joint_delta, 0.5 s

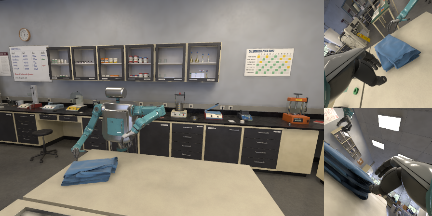R joints 4 30 -19 81 -19 38 46, 489 -187 78, 67 56 -48, 37 31 88, 38, tips 15 20 124, 21 73 125, 4 73 125. L joints 121 68 -126 98 -51 47 128, 477 310 252, 2 -5 -100, -46 89 -5, 33, tips 15 -23 124, 21 -71 125, 4 -71 125. Torso joints 357. Base. Camera 1535 862 778, -96 -23 -18, -24 97 1

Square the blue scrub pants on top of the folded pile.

R442586499630501376549499t500500500i500500500m500500500 L500500500500500500500501t500500500i500499499m500499500 B500500500
